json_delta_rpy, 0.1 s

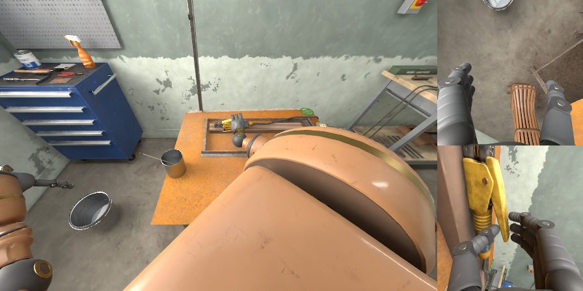R 541 -665 101, 65 -74 -18, 30 4 95, 17, tips 0 -28 144, 23 7 144, 0 7 146, -23 7 146. L 699 236 144, 0 0 -100, 0 -100 0, 126, tips 0 76 145, 23 -74 147, 0 -74 147, -23 -74 147. Camera 106 -56 663, 47 -48 -74, -71 -70 0

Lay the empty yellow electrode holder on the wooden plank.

{"right": {"position": {"x": -3.0, "y": 3.3, "z": 1.7}, "rotation": {"roll": 1.8, "pitch": 2.1, "yaw": 0.0}, "grip": 0.21, "thumb": {"thumb_x": 0.0, "thumb_y": -4.4, "thumb_z": 0.6}, "index": {"index_x": 0.0, "index_y": 9.4, "index_z": 1.0}, "middle": {"middle_x": 0.0, "middle_y": 8.4, "middle_z": 0.5}, "ring": {"ring_x": 0.0, "ring_y": 8.4, "ring_z": 0.5}}}
